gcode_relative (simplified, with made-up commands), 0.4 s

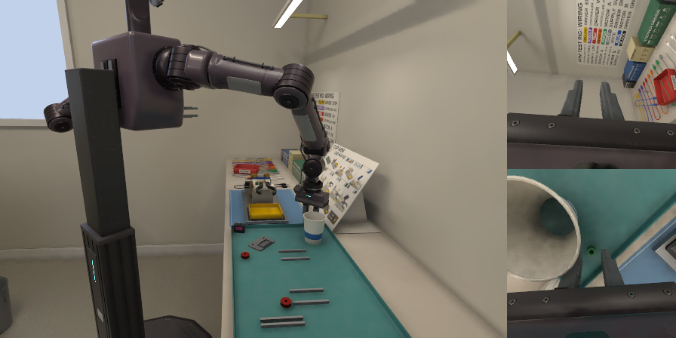R 422 -445 903, -1 0 -100, -4 100 0, 26. L 446 262 1258, 94 -35 1, 1 0 -100, 24. Base. Camera -413 -919 1349, 72 65 -26, 67 -74 2

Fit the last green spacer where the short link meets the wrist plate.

T1 G91 G1 X1.7 Y0.0 Z-14.8 A0.1 B-0.4 C-0.5 S25.8
T2 G91 G1 X0.4 Y0.0 Z-0.1
